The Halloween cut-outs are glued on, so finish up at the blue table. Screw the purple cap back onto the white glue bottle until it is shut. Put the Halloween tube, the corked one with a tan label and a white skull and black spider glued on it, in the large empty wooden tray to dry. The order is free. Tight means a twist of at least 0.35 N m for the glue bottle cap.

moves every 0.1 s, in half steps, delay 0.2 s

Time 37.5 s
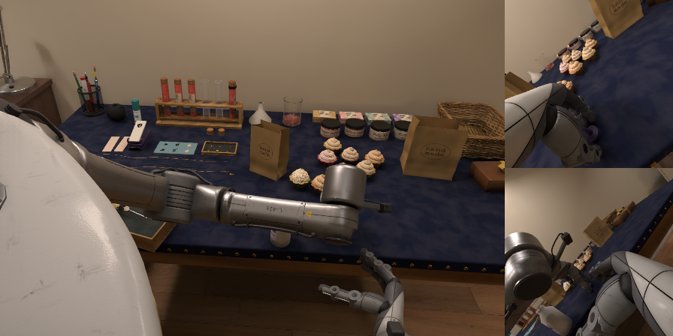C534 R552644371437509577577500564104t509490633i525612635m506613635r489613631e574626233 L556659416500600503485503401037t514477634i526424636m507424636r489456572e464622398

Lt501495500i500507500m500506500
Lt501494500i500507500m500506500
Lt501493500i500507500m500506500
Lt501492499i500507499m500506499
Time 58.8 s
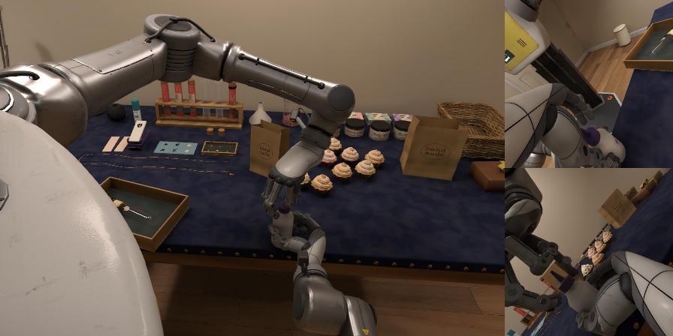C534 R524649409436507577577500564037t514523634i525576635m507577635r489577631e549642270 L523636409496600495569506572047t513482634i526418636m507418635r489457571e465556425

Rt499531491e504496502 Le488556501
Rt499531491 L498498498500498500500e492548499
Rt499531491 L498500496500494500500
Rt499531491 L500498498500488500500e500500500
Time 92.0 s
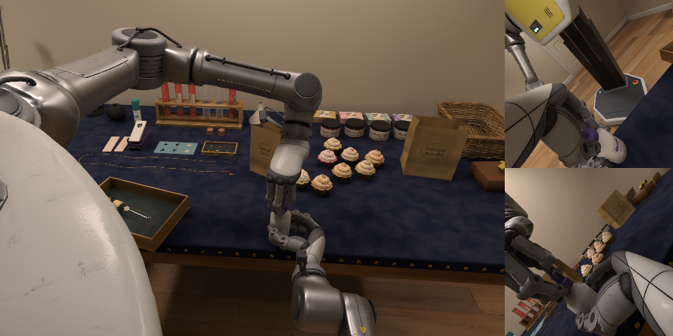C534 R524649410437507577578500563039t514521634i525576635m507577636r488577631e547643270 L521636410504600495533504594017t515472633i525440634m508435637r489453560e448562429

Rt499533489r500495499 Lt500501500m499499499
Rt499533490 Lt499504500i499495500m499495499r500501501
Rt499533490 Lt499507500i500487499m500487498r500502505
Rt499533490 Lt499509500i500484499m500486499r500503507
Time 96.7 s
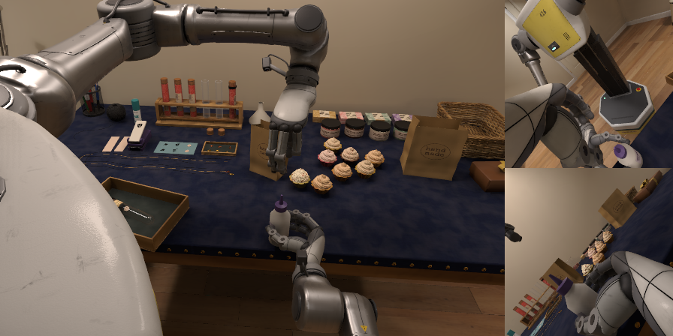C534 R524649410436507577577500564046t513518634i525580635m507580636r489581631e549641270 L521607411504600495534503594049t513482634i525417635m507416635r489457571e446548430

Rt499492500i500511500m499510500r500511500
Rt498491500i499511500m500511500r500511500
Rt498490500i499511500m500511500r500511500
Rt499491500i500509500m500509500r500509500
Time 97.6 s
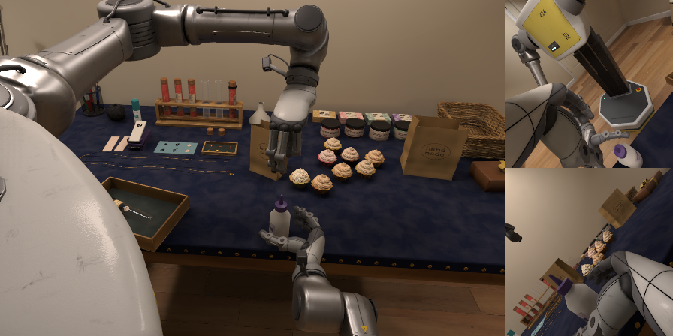C534 R524649410436507577577500564089t510498634i525604636m506603636r489604631e549641270 L521607410504600495534503594049t513482634i525417635m507416635r489457571e446548430

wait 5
R502498494
R509498487
R516498477
R522494469
R528492464 L500498496
R535490454
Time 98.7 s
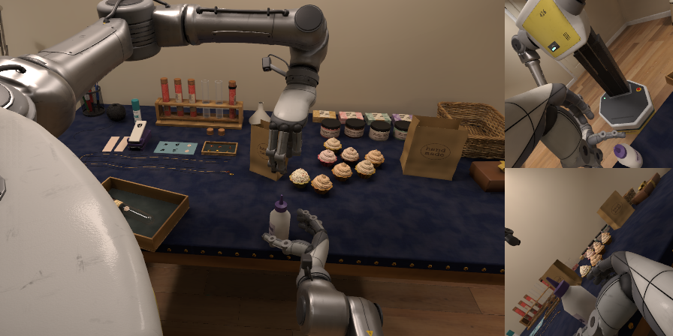C534 R525649407437508577577500564089t510498634i525604636m506603636r489604631e550641268 L521607411504600495534503594049t513482634i525417635m507416635r489457571e446548430

R539486448
R540486444
R540486442
R540486442
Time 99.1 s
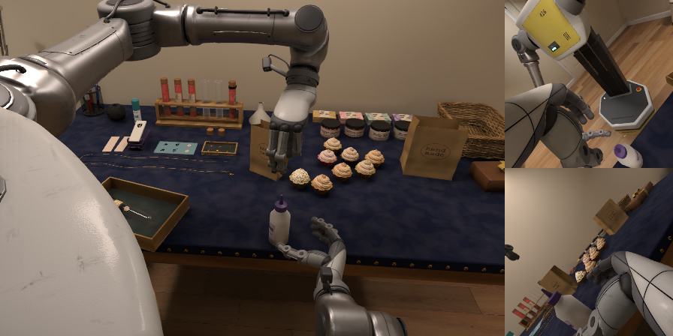C534 R534646397437508577577500563089t510498634i525604636m506603636r489604631e556639259 L522607410504600495534503594049t513482634i525417635m507416635r489457571e446548430

R540484446
R535486452
R529488460
R522490467
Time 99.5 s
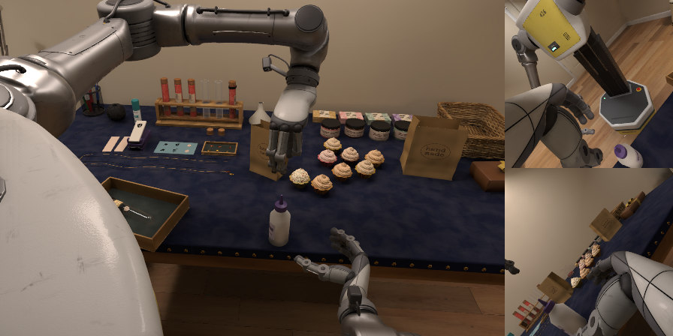C534 R541644386437508577577500563089t510498634i525604636m506603636r489604631e564635247 L522607410504600495534503594049t513482634i525417635m507416635r489457571e446548430

R516490477
R507494486
hold
hold
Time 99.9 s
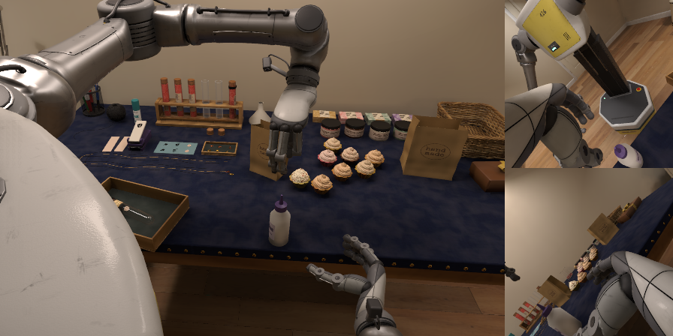C534 R546642379437508577577500563089t510498634i525604636m506603636r489604631e570631240 L522607410504600495534503594049t513482634i525417635m507416635r489457571e446548430

hold
hold
hold
hold
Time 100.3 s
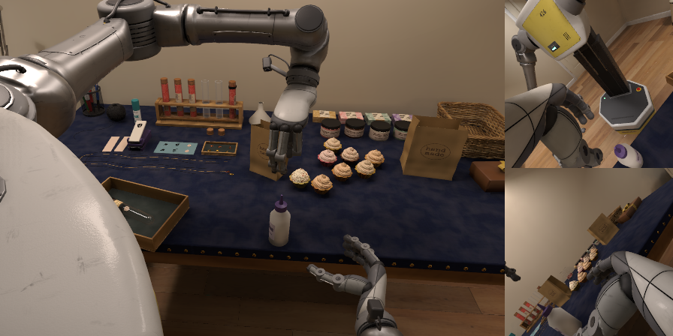C534 R546642379436507577577500564089t510498634i525604636m506603636r489604631e570630240 L522607410504600495534503594049t513482634i525417635m507416635r489457571e446548430

hold
hold
R500498498
hold
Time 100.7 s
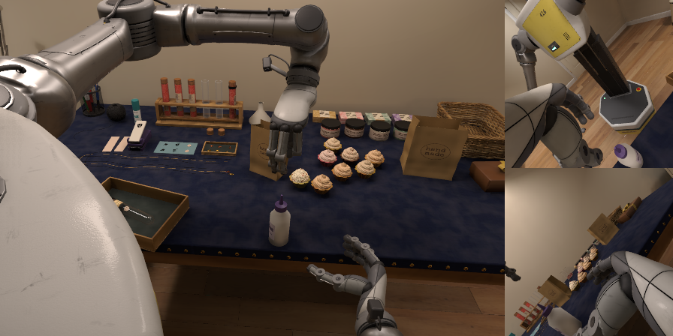C534 R546642379436507577577500564089t510498634i525604636m506603636r489604631e570630240 L522607410504600495534503594049t513482634i525417635m507416635r489457571e446548430

done
